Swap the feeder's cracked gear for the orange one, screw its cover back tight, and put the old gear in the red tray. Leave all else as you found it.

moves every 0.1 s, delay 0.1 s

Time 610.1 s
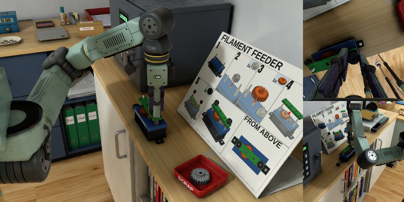C529 R504608432500600501503501400025e431589464

hold
hold
hold
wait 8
R500500500500495500500
R500500500500483500500
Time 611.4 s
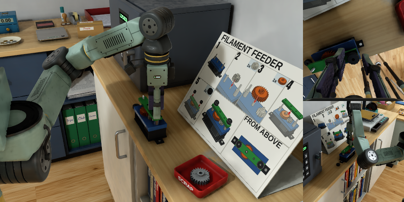C529 R504608432500600501504501400038e431589464

R500500500500474500500
R500500500500470500500
R500500501500469500500
R500500501500469500500
R500499500500470500500
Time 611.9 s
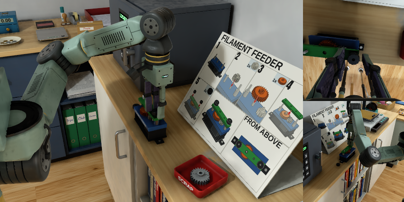C529 R504608432499600501552502415038e429584463

R500500500500470500500
R499500500500469500500
R500500500500469499500
R500500500500470499500
R500500500500470500500
